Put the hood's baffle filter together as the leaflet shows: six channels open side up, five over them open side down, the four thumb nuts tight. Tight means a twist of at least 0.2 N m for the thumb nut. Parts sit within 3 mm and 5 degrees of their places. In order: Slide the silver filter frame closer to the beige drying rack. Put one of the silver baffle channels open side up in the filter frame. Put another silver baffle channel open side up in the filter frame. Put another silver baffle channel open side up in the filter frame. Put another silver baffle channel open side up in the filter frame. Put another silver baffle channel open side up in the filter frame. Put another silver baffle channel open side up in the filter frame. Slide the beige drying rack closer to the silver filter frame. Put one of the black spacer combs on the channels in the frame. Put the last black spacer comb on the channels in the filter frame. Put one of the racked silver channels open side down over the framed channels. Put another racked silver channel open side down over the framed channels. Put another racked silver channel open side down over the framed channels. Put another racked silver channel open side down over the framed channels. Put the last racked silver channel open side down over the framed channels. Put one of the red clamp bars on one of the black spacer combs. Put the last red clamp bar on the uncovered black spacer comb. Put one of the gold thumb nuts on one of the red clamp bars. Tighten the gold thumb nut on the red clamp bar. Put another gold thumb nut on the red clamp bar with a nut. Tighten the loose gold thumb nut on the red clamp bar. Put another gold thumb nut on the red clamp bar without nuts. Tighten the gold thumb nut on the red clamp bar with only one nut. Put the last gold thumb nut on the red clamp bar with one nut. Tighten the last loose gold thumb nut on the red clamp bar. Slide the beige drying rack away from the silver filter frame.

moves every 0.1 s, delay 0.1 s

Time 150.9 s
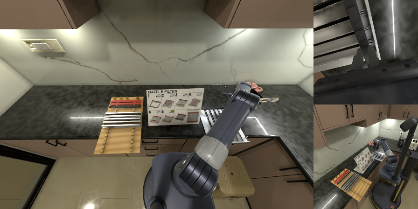C551 R650680385500600500497500600015e598589327 E500552

hold
hold
R500502499
R500504499
R500504499
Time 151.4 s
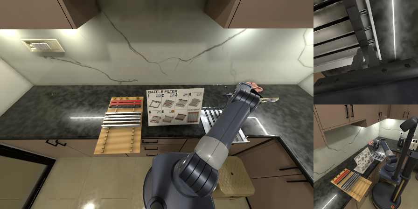C551 R650681385500600500497500600015e598589326 E500552

R500502499500499500500
hold
R500499500500501500500
R500499500
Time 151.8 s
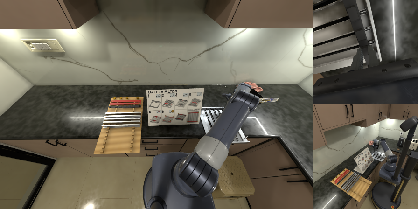C551 R651682385500600500497500600015e598590327 E500552

R499500500500502500500
R499500499500501500500
R499500499500499500500
R500501499
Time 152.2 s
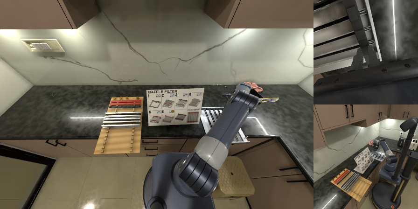C551 R651682385500600500498500600015e598591327 E500552

R500502499
hold
hold
R499499499
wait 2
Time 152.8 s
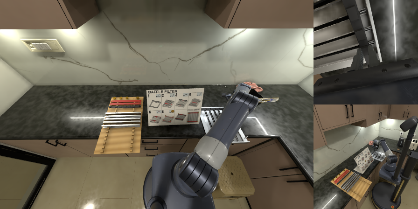C551 R651683385500600500497500600015e598592327 E500552

R499500499
R499502499
R499504499
R500505499
R500504499
